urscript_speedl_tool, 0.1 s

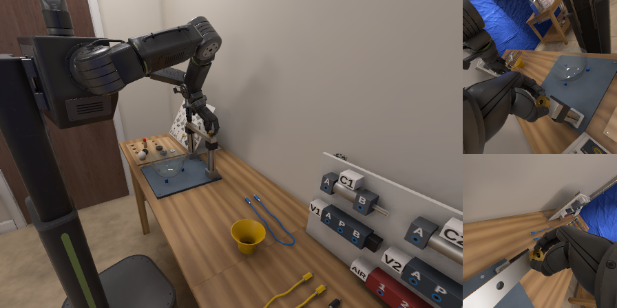R -85 362 956, -1 100 0, 82 1 -57, 17, tips 13 26 104, 20 56 105, 5 54 105, -8 36 47, -18 35 43. L -211 362 1150, 0 100 0, -17 0 99, 17, tips 11 -25 104, 19 -55 105, 6 -55 105, -9 -36 47, -18 -35 42. Base. Camera 590, 1 44 90, 100 -2 0

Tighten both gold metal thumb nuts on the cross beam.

speedl(in_tool([0.000, 0.000, 0.000, 0.00, 0.00, 0.00]), a=5) # right
rq_move(251) # right
set_thumb([0.000, 0.000, 0.000]) # right
set_index([0.000, 0.000, 0.000]) # right
set_middle([0.000, 0.000, 0.000]) # right
set_ring([0.000, 0.000, 0.000]) # right
set_little([0.000, 0.000, 0.000]) # right
speedl(in_tool([0.000, 0.000, 0.000, 0.00, 0.00, 0.00]), a=5) # left
rq_move(250) # left
set_thumb([0.000, 0.000, 0.000]) # left
set_index([0.000, 0.000, 0.000]) # left
set_middle([0.000, 0.000, 0.000]) # left
set_ring([0.000, 0.000, 0.000]) # left
set_little([0.000, 0.000, 0.000]) # left
set_base([0.000, 0.000, 0.00])
